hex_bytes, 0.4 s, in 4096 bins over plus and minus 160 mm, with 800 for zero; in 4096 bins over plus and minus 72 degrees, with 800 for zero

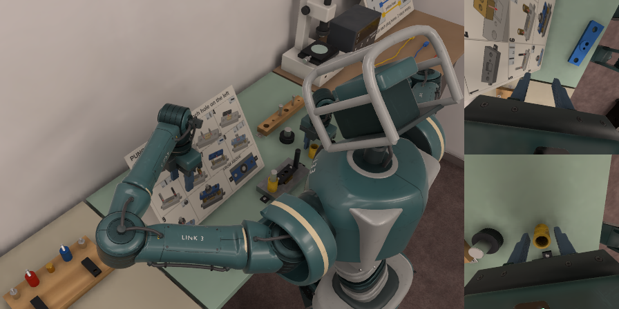R 287 1035 1050, 0 100 -1, 75 -1 -67, 49. L -121 834 730, 0 100 1, 74 1 -67, 44. Base. Camera 1066, 1 71 70, 100 -1 0

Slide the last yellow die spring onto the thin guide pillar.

7FA80D801808807800FFF80080080080080080099D800800800
